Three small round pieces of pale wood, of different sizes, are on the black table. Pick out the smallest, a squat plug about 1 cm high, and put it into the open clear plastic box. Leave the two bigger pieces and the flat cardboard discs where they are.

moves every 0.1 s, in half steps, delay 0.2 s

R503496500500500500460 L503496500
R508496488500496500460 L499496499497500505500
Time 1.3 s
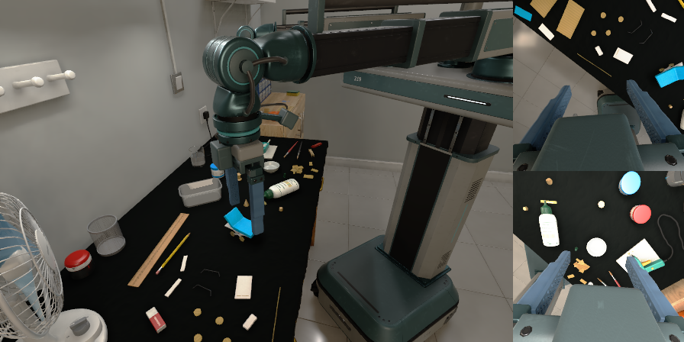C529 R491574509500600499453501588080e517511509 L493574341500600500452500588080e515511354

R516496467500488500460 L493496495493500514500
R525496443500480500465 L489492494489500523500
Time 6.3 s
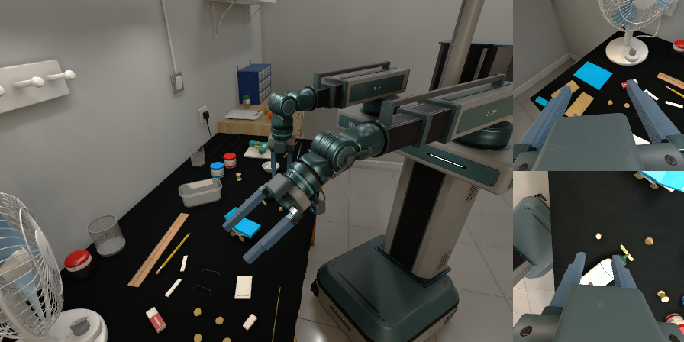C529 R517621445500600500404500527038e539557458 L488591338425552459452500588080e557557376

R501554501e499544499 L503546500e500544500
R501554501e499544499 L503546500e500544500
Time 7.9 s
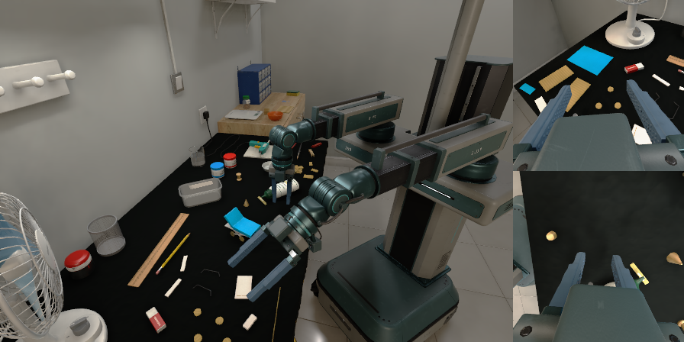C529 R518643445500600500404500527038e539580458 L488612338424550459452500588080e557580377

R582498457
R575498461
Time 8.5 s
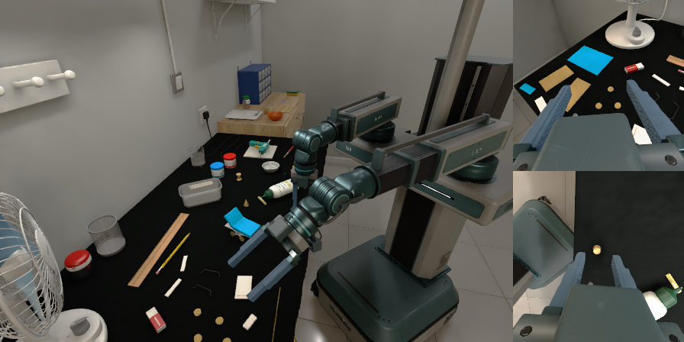C529 R535643435500600500404500527038e554580452 L488612338424550459452500588080e557580377

R501498501501500499500
hold
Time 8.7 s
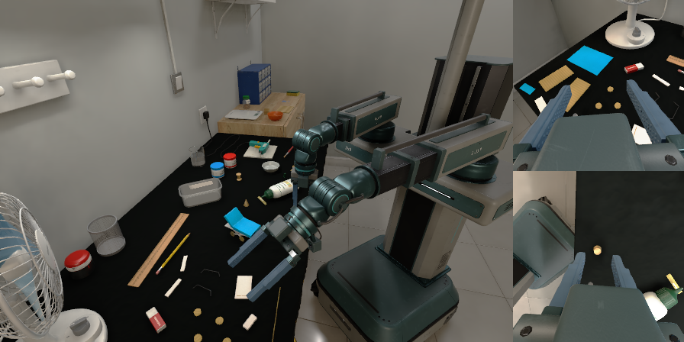C529 R535643435500600500404500527038e554580452 L488612338424550459452500588080e557580377

R500504500 L501502501
R500516500e500518500 L501514501e500518500
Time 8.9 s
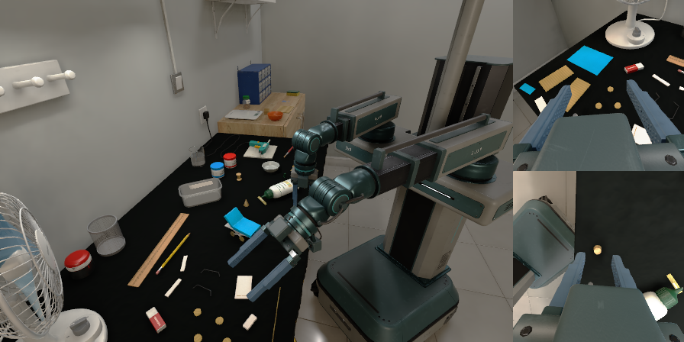C529 R535643435500600501404500527038e554580452 L488612338424550459452500588080e557580377

R501530501e501532501 L501530501e500532500
R501538501e501540501 L501536501e500540500
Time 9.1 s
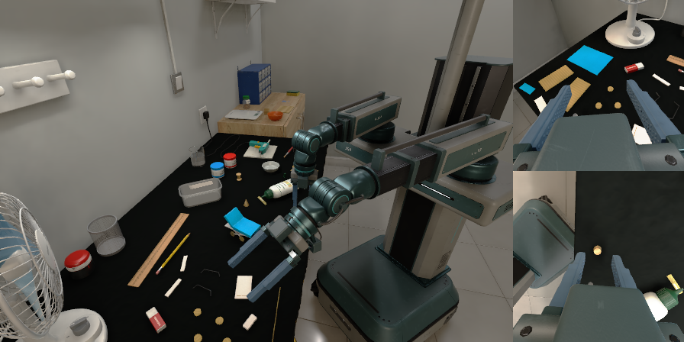C529 R535646435500600501404500527038e553582451 L488614338424550459452500588080e557582377

R501532501e501534501 L501530501e500534500
R500516500e501518501 L501514501e500518500
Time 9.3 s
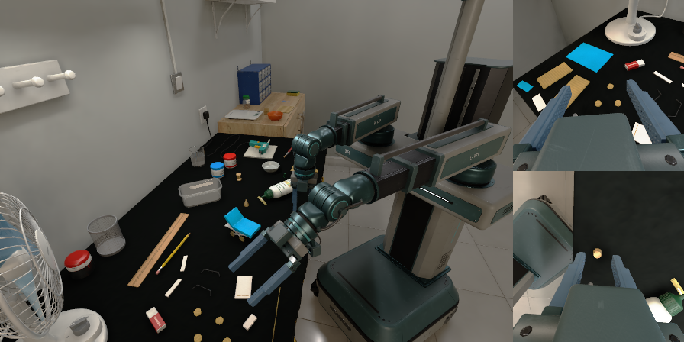C529 R535649435500600501404500527038e554586452 L488618338424550459452500588080e557586377

hold
hold
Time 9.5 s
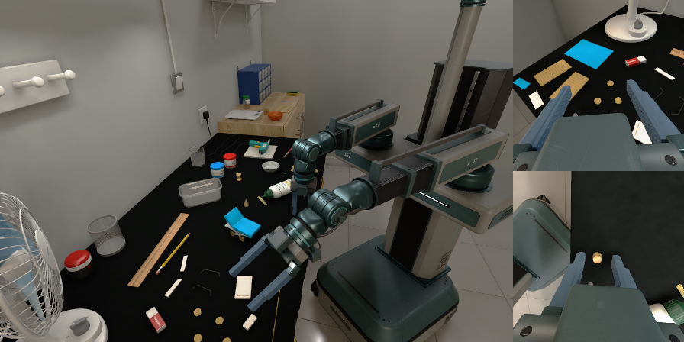C529 R535652435500600501404500527038e553589451 L488620338424550459452500588080e557589377

hold
hold
